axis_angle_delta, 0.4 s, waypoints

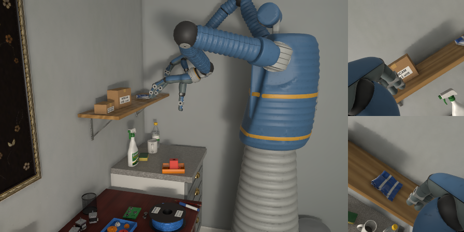R 680 -380 1454, 0 0 -100, 100 0 0, 154, tips 27 -18 196, 37 167 198, 7 168 200, -22 169 194. L 620 101 1366, 39 0 -92, -92 0 -39, 154, tips 26 18 196, 37 -168 198, 7 -168 200, -22 -169 194. Camera 128 1709 1637, 26 -94 -21, -96 -27 0

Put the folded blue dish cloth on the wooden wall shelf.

done
